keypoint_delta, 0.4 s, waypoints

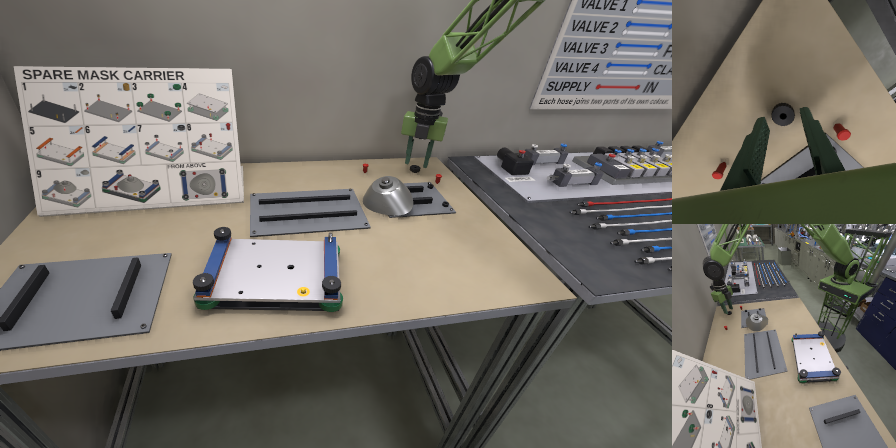R 256 422 899, 0 100 0, 94 0 -35, 41. Base. Camera 446, 3 58 81, 100 -6 0

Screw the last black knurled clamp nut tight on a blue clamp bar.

R500518500500500499500500501 B500500500
